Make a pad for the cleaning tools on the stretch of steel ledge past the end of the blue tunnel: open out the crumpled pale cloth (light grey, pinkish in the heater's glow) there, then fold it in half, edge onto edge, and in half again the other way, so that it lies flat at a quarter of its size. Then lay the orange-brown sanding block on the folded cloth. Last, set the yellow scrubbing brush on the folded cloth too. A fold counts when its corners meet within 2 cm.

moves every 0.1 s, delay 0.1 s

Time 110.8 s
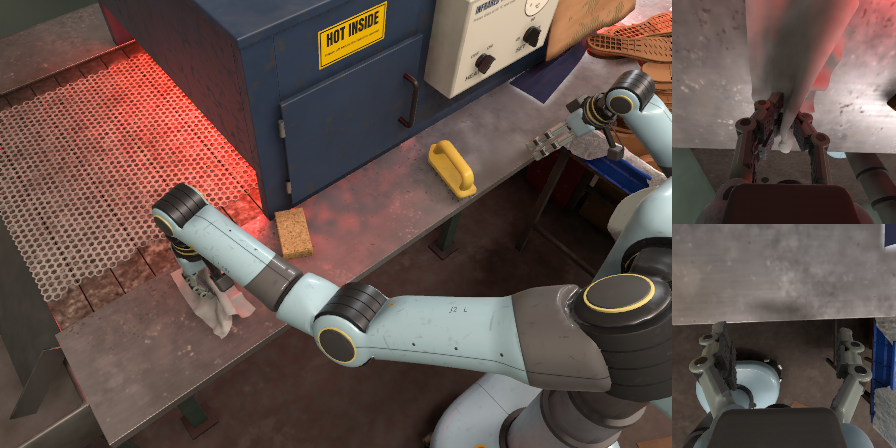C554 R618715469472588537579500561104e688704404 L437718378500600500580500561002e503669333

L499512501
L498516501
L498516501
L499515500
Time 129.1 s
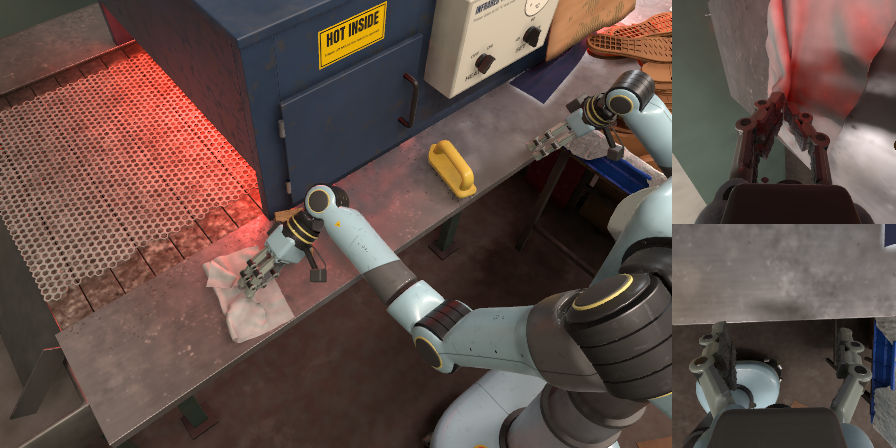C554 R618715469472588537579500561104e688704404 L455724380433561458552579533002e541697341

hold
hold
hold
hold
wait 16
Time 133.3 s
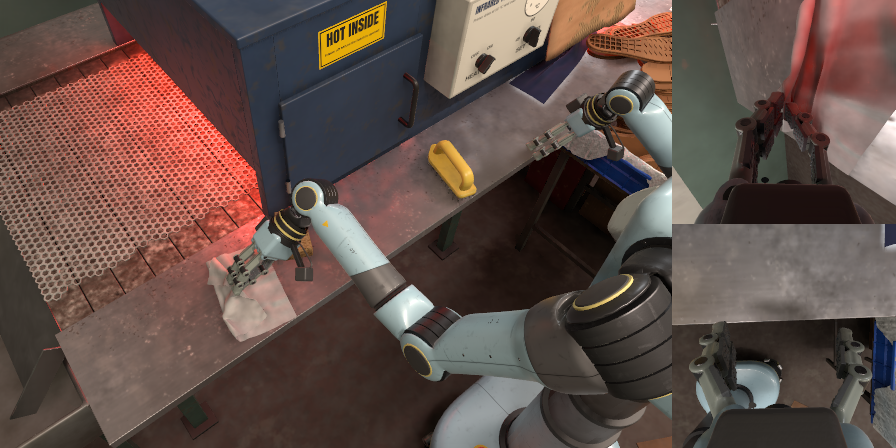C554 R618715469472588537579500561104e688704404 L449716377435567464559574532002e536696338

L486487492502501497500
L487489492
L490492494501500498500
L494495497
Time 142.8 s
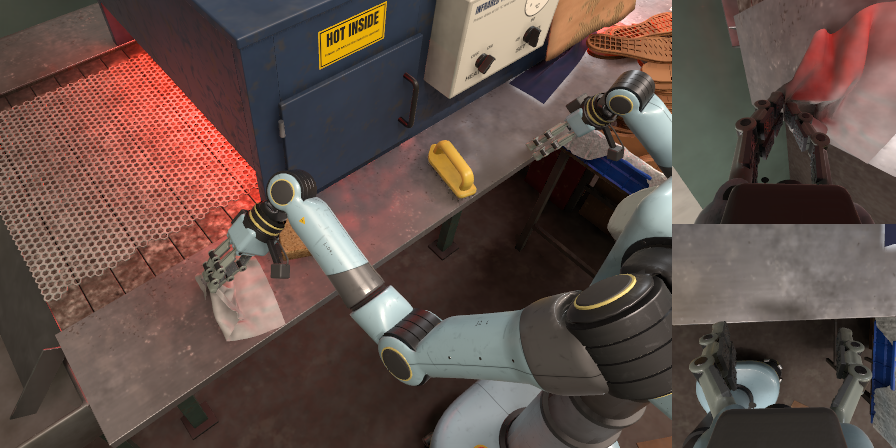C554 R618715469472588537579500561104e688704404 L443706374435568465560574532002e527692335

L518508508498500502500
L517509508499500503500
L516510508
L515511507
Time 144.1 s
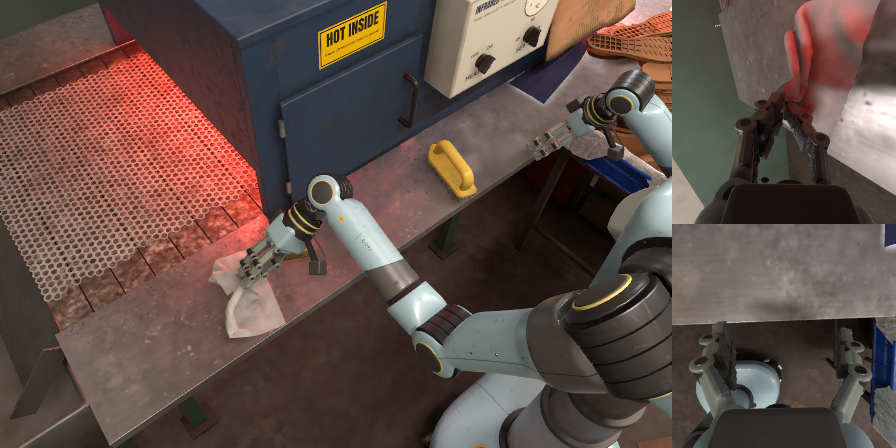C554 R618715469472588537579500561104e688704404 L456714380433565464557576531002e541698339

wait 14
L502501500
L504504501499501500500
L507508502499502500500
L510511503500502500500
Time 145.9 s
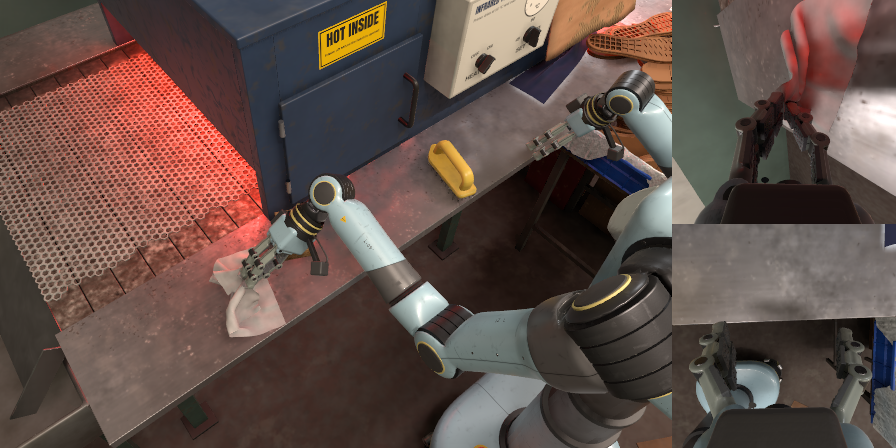C554 R618715469472588537579500561104e688704404 L457716380433564464557576530002e542698339

L511512503501502500500
L510512502500502500500
L508512502500502500500
L508512501
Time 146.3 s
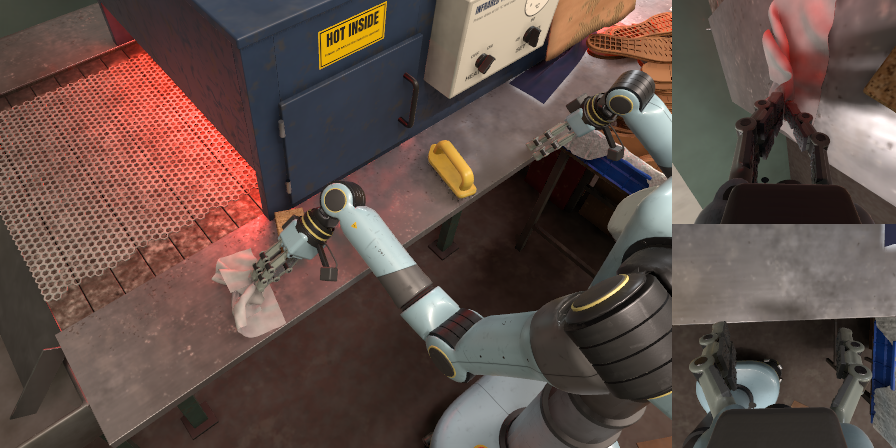C554 R618715469472588537579500561104e688704404 L461721381432564466558576528002e547700338

L506508500500501500500
L503504500
L501502500
hold
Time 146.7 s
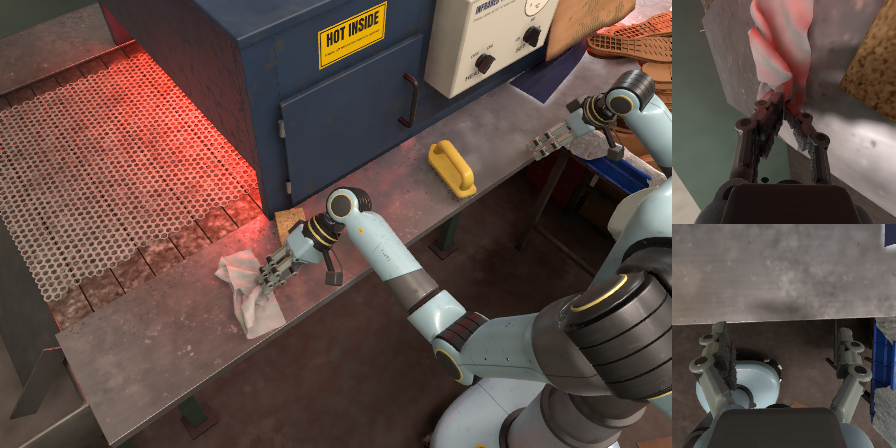C554 R618715469472588537579500561104e688704404 L463724382431564467558576528002e550701338

hold
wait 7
L498497499
L496493498
L492487496501499499500
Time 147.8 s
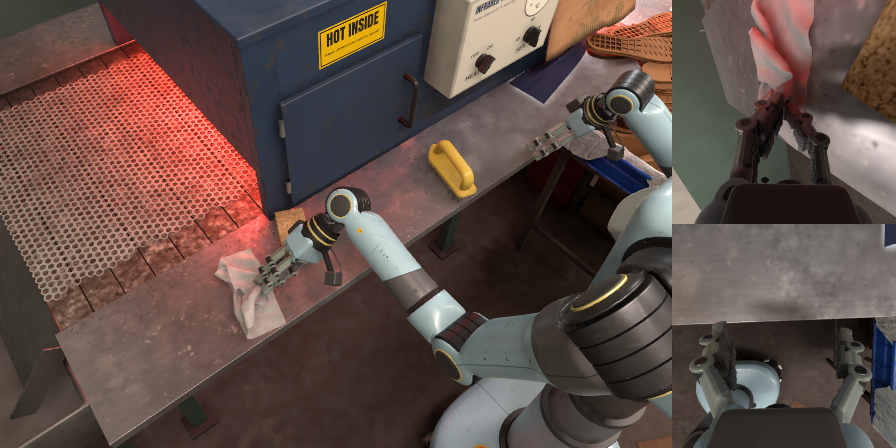C554 R618715469472588537579500561104e688704404 L463723381431565467558576528002e550701338

L489483495502499498500
L487481494502499496500
L485480493502498496500
L484481492502498495500
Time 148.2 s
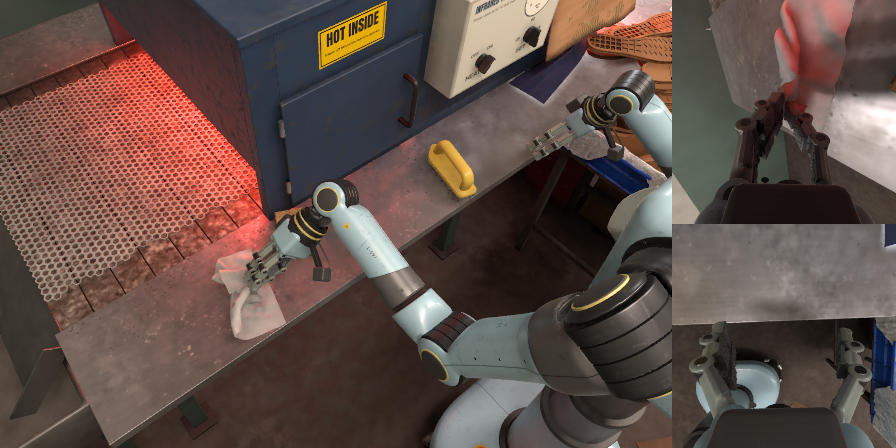C554 R618715469472588537579500561104e688704404 L458716379434568468561573530002e544700337

L483482491502499495500
L481484490503499495500
L480486489503499494500
L478489488503499494500
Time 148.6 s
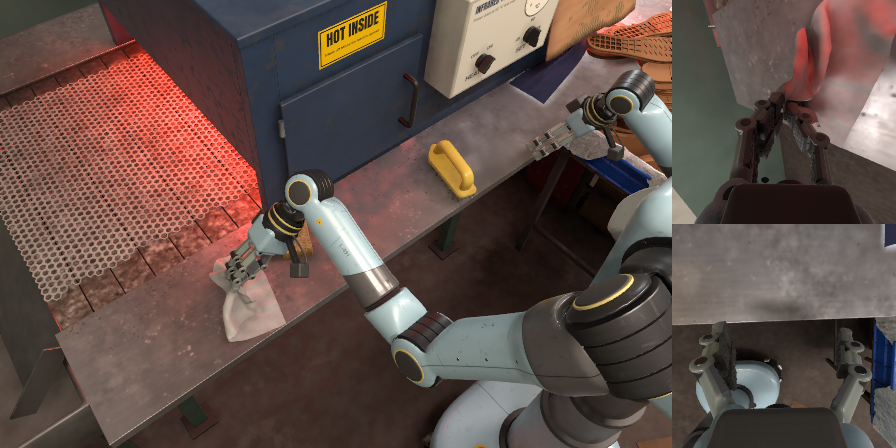C554 R618715469472588537579500561104e688704404 L450709375440574469565567534002e532695335

L477492487504499494500
L477494486504499493500
L476496486504499493500
L476500486504499494500
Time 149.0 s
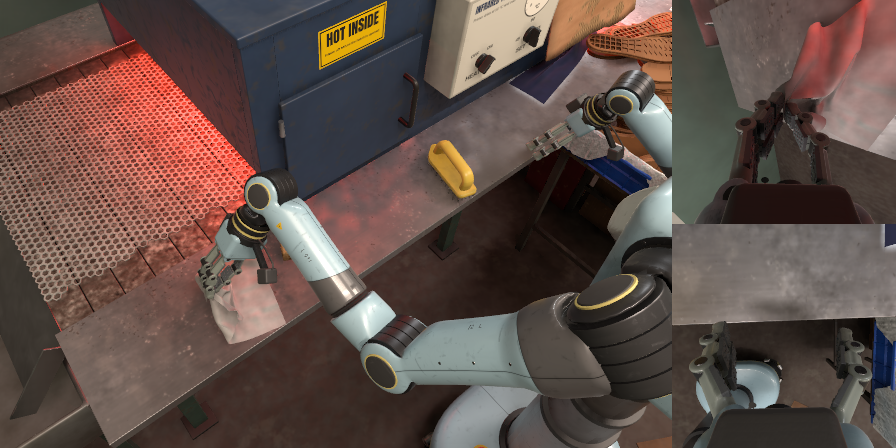C554 R618715469472588537579500561104e688704404 L440706370448581472571559538002e520689330

L476503486504499494500
L476505486504499495500
L476506487503499495500
L477507487503499496500
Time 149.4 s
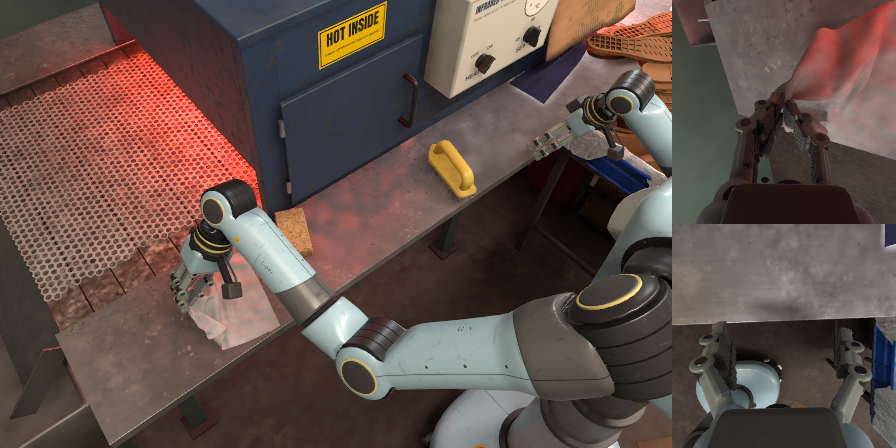C554 R618715469472588537579500561104e688704404 L429708364456587475575550542002e511682326

L479506488503500496500
L481506489503500497500
L484506491502500497500
L489504494
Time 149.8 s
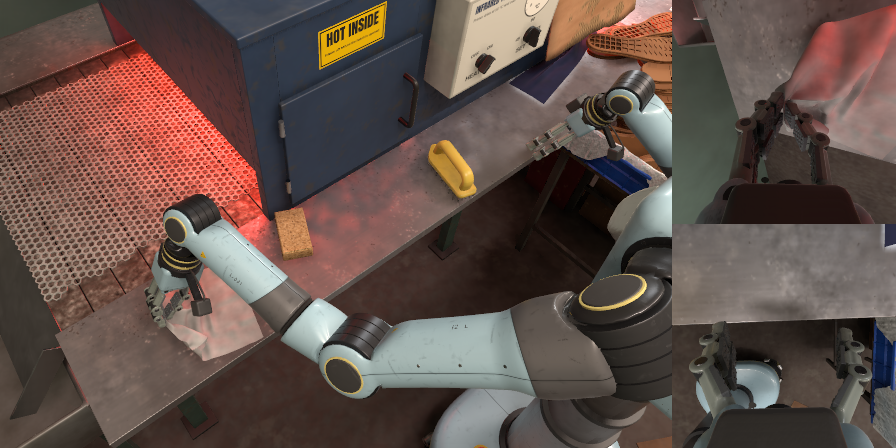C554 R618715469472588537579500561104e688704404 L420711359462590478578544545002e505675324

L493502496501500499500
L497501498
hold
hold
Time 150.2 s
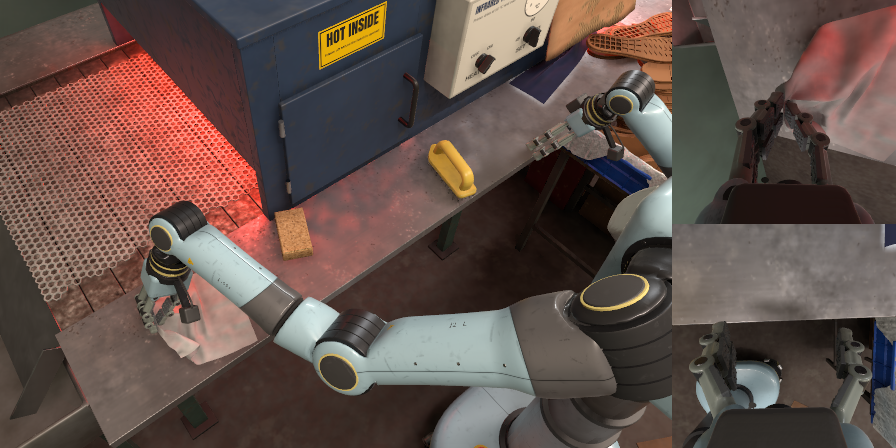C554 R618715469472588537579500561104e688704404 L417712358464591479579542545002e502673324

hold
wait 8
L503498501500501500500
L507497503501502499500
L512497506501502497500
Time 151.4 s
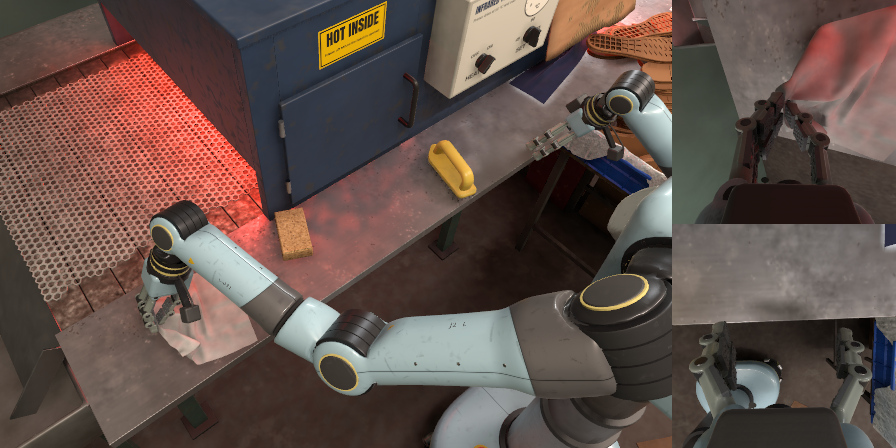C554 R618715469472588537579500561104e688704404 L417712358463591479579542545002e503673324

L517496509502502496500
L520498511502502497500
L520501510501502499500
L520505510500502500500
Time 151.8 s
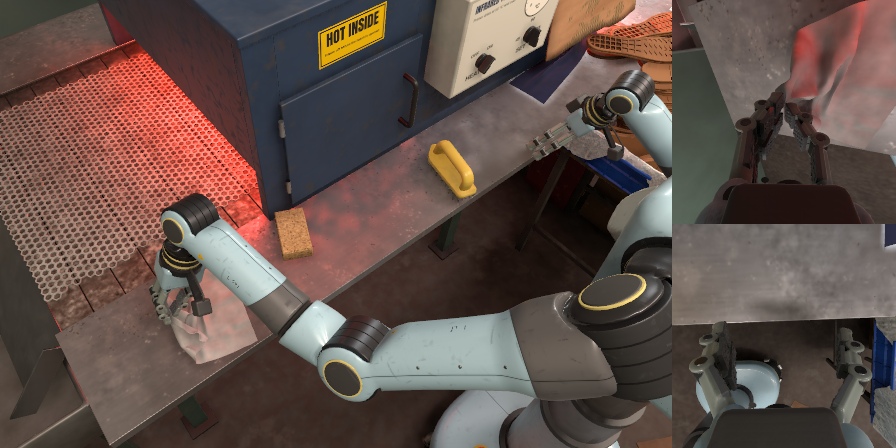C554 R618715469472588537579500561104e688704404 L424711361466593483582538543002e505676323

L519507510499501500500
L517509509499501501500
L516510508499501502500
L514511507499501502500
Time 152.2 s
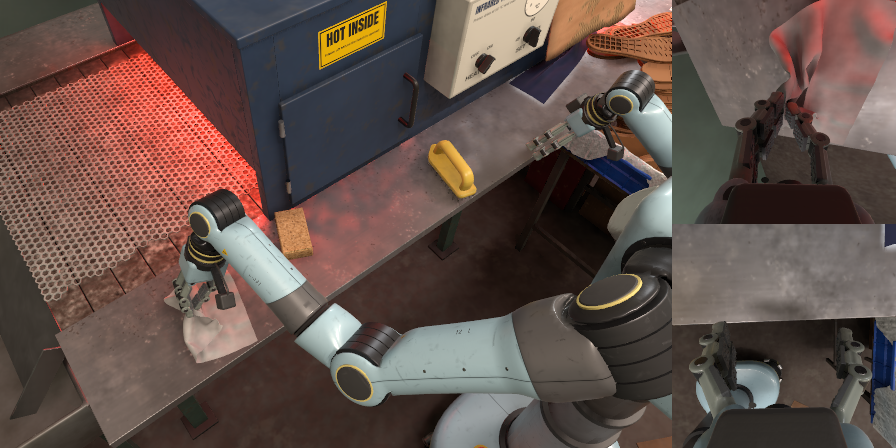C554 R618715469472588537579500561104e688704404 L432714366465592483583539541002e509681323

L513512507499501502500
L511512506
L509512505499500501500
L506509503499500501500
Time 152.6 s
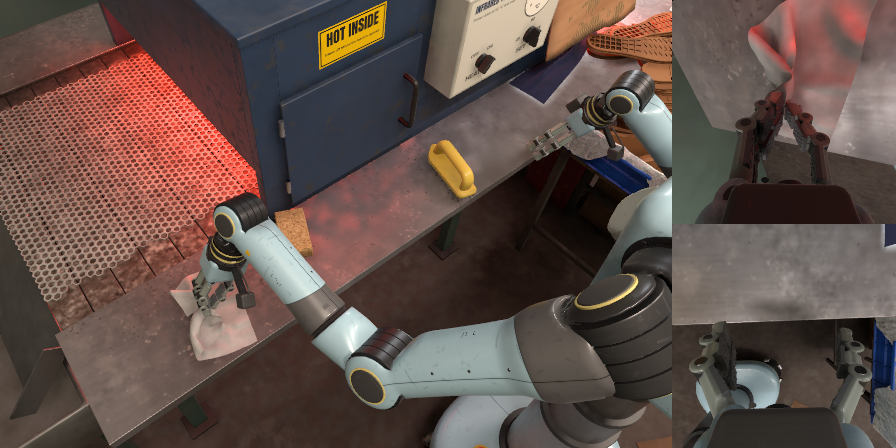C554 R618715469472588537579500561104e688704404 L438719369462591482582542539002e514686324

L505506502499500501500
hold
hold
L500500500
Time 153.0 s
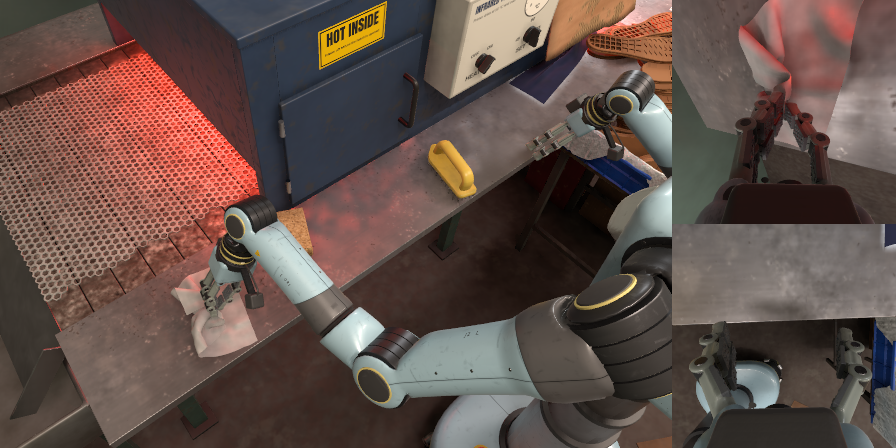C554 R618715469472588537579500561104e688704404 L440722370461590481581544539002e517688325

hold
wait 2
L498496499
L495492497
L492486495501499499500
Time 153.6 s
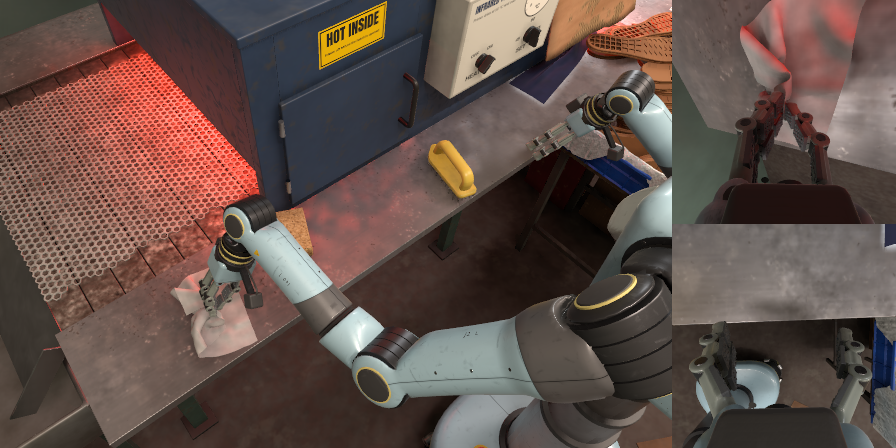C554 R618715469472588537579500561104e688704404 L439721369461590481581544539002e517688325

L489482494
L485481492500498499500
L481482490
L479486488500499500500
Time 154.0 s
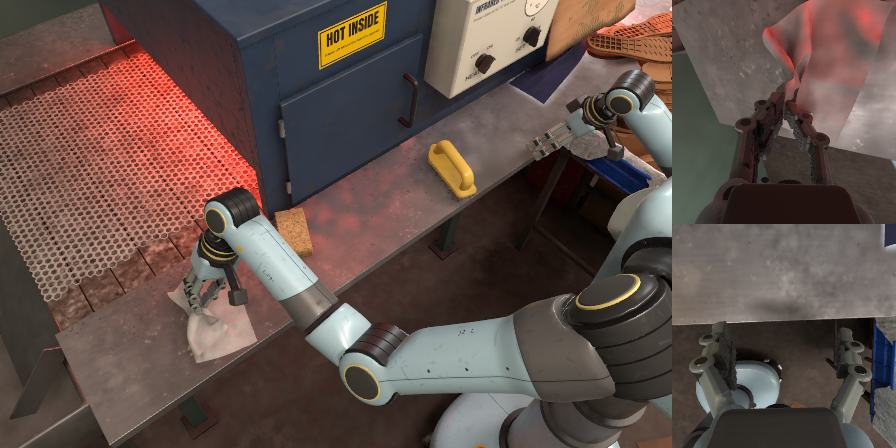C554 R618715469472588537579500561104e688704404 L434714366462591481581542541002e512684324

L478490487501499500500
L478495487501499500500
L479499487500499500500
L480503489500499501500
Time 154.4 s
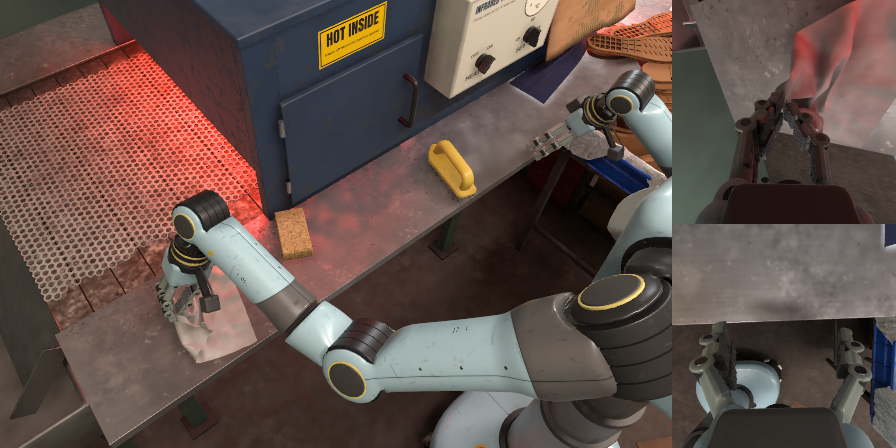C554 R618715469472588537579500561104e688704404 L424710361463591481581541542002e506677323

L481504490500499501500
L486503492
L491502495
hold
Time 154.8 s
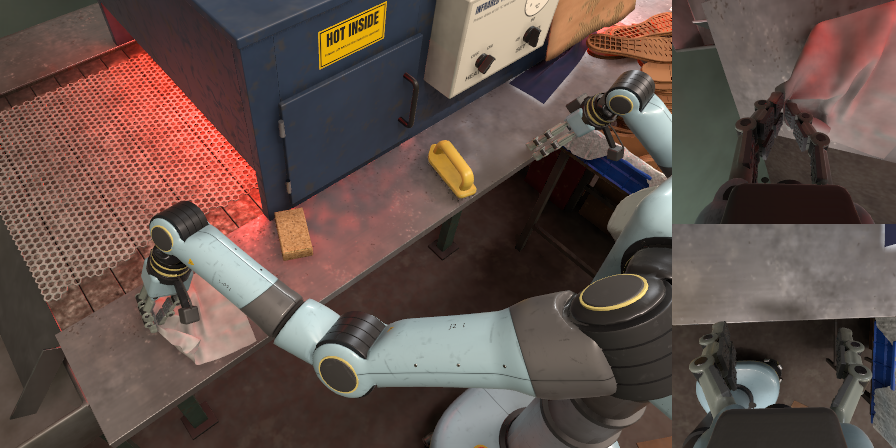C554 R618715469472588537579500561104e688704404 L417712357463591480580542543002e503673324

hold
hold
L500500499500499500500
hold
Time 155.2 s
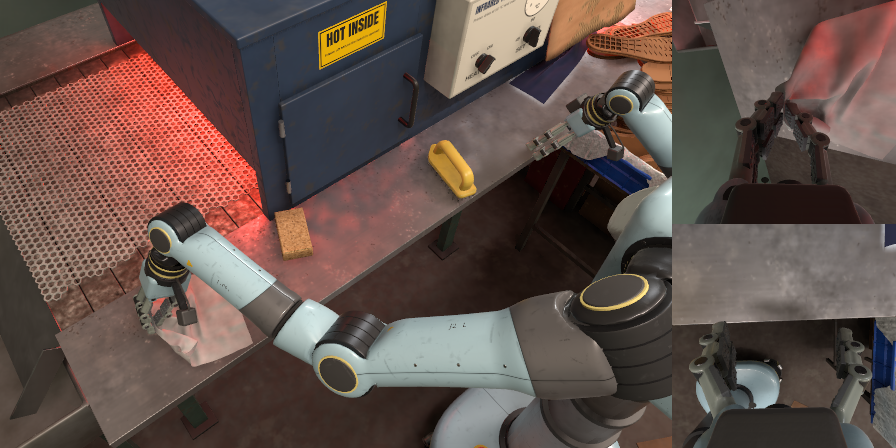C554 R618715469472588537579500561104e688704404 L416712357463591480580542543002e502673324

hold
hold
hold
hold
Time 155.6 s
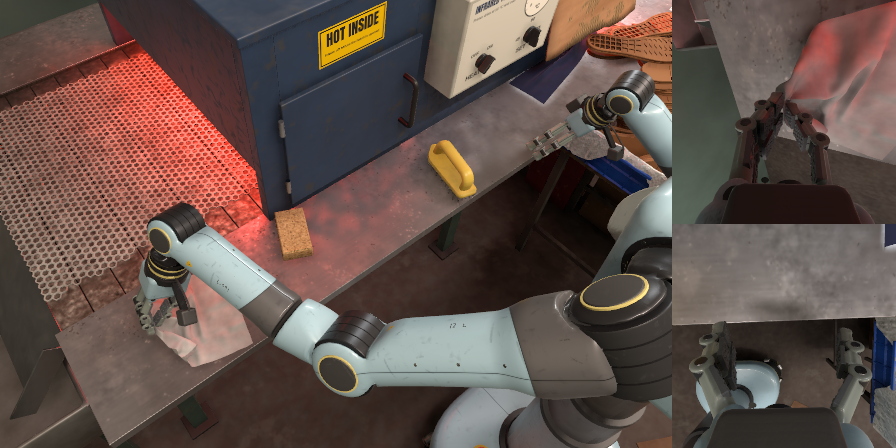C554 R618715469472588537579500561104e688704404 L416712357463591480580542544002e502673324

L503497502
L506494504500501500500
L511490506
L515488508500501500500
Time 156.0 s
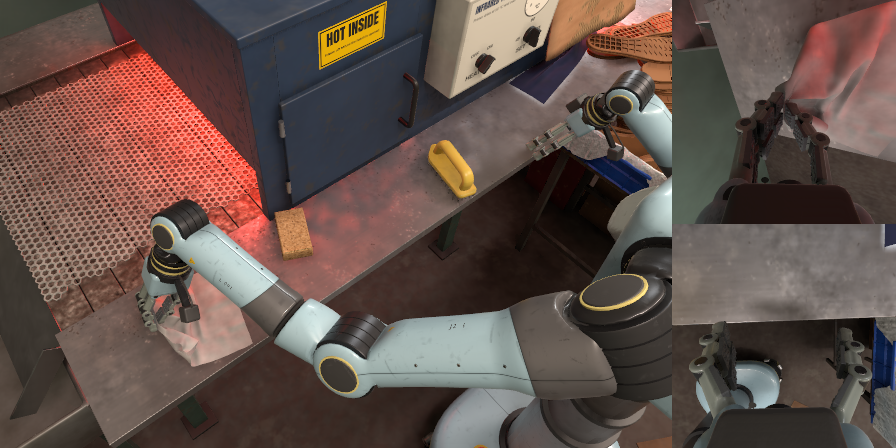C554 R618715469472588537579500561104e688704404 L418711358463591480580542543002e503673324

L518489510499502501500
L520491511499502501500
L521495512499501502500
L521498511498501503500
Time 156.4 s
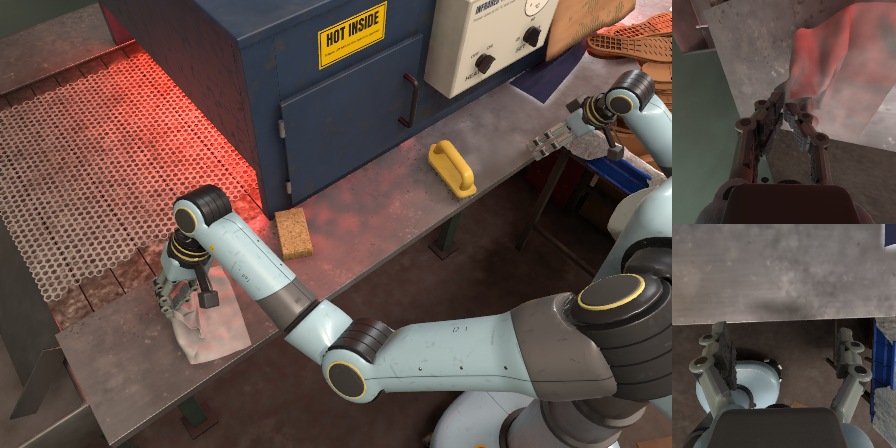C554 R618715469472588537579500561104e688704404 L426706362460590480580544540002e506677323

L520502511498501503500
L519504510498501503500
L514503508
L509502504499501501500
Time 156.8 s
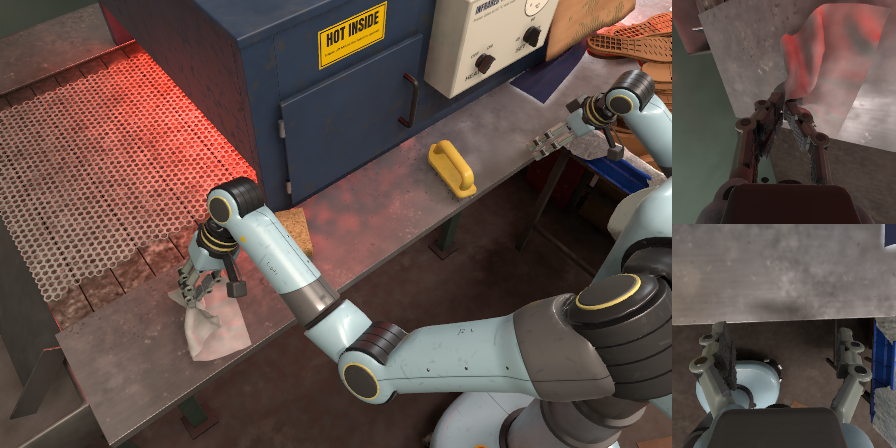C554 R618715469472588537579500561104e688704404 L434707367456587479578549538002e511683325

L504501502
hold
hold
hold
hold
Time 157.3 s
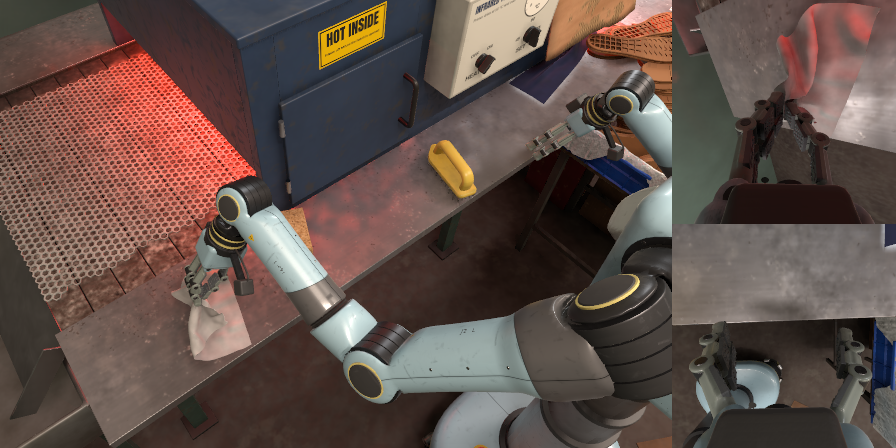C554 R618715469472588537579500561104e688704404 L436708368455587478578550537002e513685325

hold
L496500497
L491500494501499499500
L484500491502499498500
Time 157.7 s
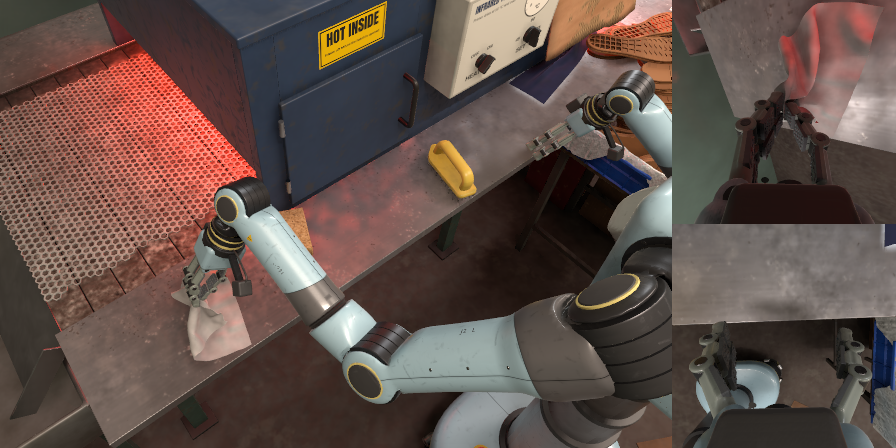C554 R618715469472588537579500561104e688704404 L435708367455587478578550537002e513684325

L479501488502499497500
L477503486501499497500
L476505486501500498500
L477507486501500499500
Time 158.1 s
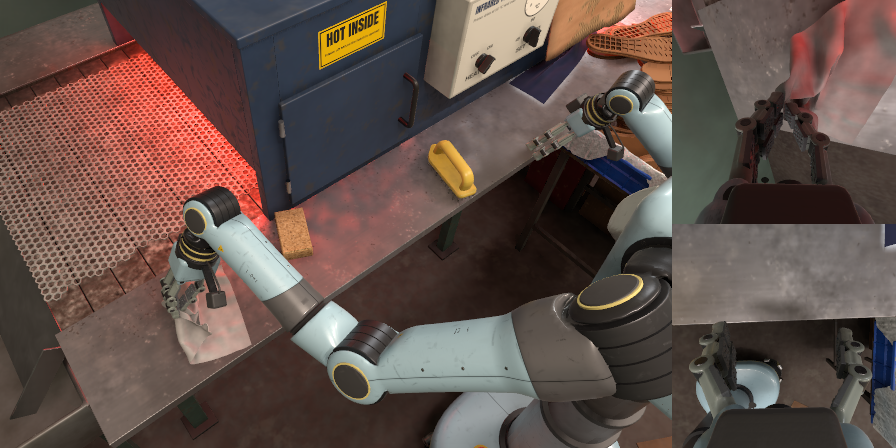C554 R618715469472588537579500561104e688704404 L425709362460589479580545540002e507679323

L478508487502500499500
L479509487501500499500
L481509489501500499500
L486507491
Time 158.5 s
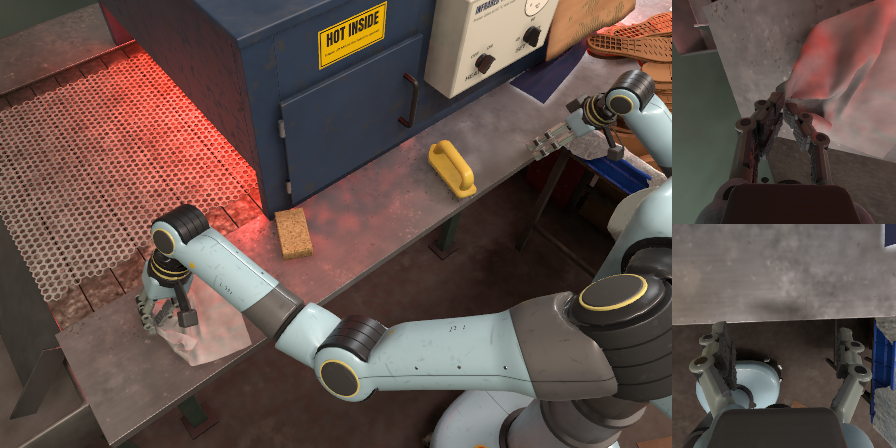C554 R618715469472588537579500561104e688704404 L416713356462591480581542540002e503674323

L491503494
L496501497
hold
hold
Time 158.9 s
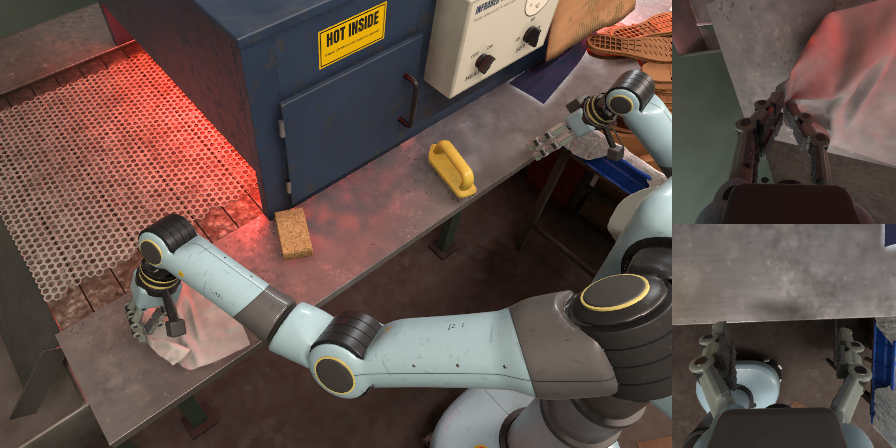C554 R618715469472588537579500561104e688704404 L412715354462590481581543540002e501671323

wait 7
L503499502
L507498504
L513497507499501502500
L518497509498502503500
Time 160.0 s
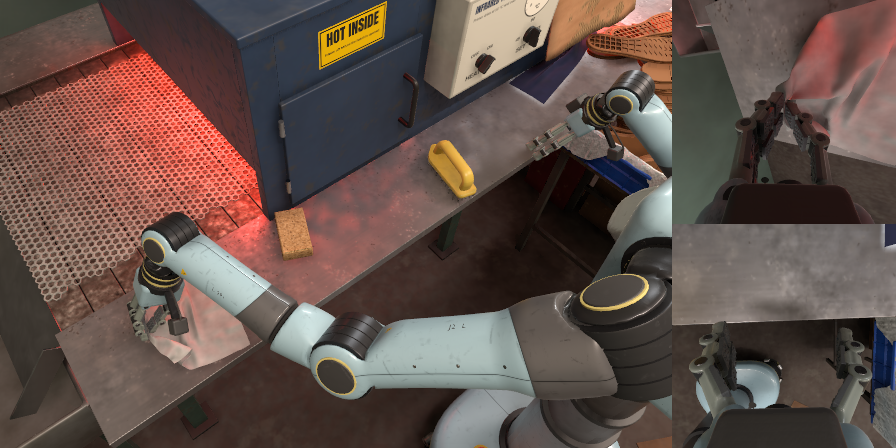C554 R618715469472588537579500561104e688704404 L414714355462590481581543540002e502672323

L521498511498502504500
L521499511498501505500
L522501511497501505500
L522502511496501506500
